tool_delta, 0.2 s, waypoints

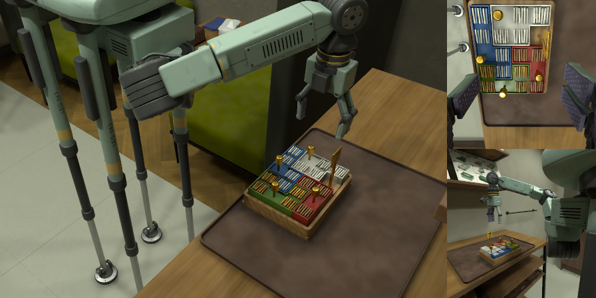R 209 561 746, 0 100 0, 78 0 -62, 87. Base. Camera 1653, 0 65 76, 100 0 0

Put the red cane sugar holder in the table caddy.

R526491488500500500514 B500500500
